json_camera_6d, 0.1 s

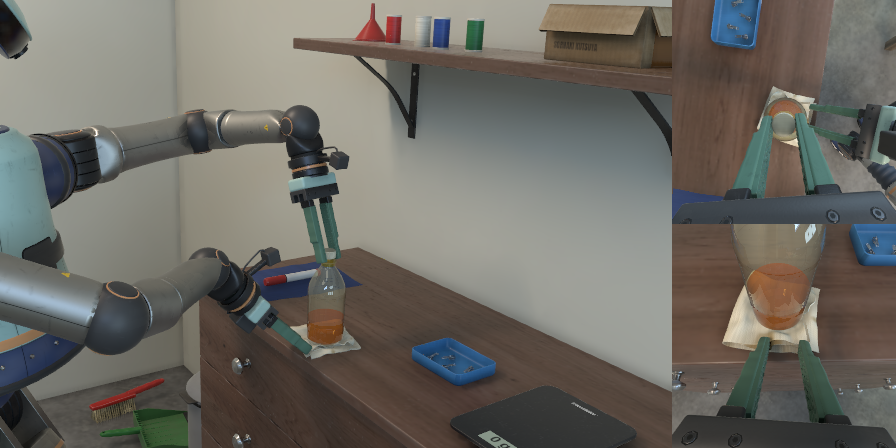R -65 204 1333, 60 58 55, 48 29 -83, 33. L -14 52 1329, 21 98 3, -68 17 -72, 24. Camera 581, 3 -96 -28
{"right": {"position": [-0.065, 0.204, 1.333], "rotation": [0.644, -0.758, 0.107, 0.480, 0.290, -0.828], "gripper": 0.033}, "left": {"position": [-0.014, 0.052, 1.329], "rotation": [0.706, -0.131, -0.696, -0.676, 0.166, -0.718], "gripper": 0.024}}

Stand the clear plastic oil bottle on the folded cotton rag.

{"right": {"position": [-0.065, 0.202, 1.332], "rotation": [0.644, -0.758, 0.107, 0.479, 0.290, -0.828], "gripper": 0.033}, "left": {"position": [-0.014, 0.053, 1.329], "rotation": [0.706, -0.131, -0.696, -0.676, 0.166, -0.718], "gripper": 0.010}}
